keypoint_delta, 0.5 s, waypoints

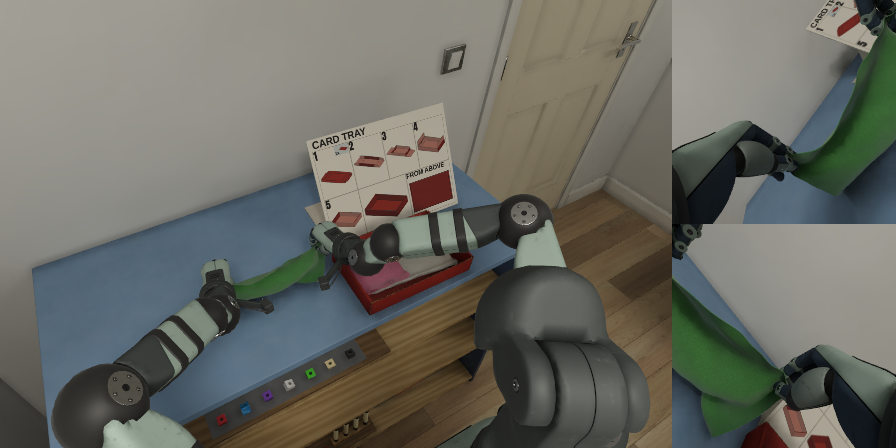R -41 762 682, -24 90 36, -50 -43 75, 0, tips 12 41 101, 17 48 105, 3 44 104, -11 41 102. L -236 761 583, -13 90 41, 28 43 -86, 0, tips 12 -37 105, 19 -45 106, 4 -41 106, -11 -39 102. Base. Camera 911, 0 71 71, 100 0 0

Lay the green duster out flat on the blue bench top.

R543592415508505487508507488t503509496i500488495m500497499 L546595412503506486503508487t502477490i497517493m500507496r500500500 B500500500
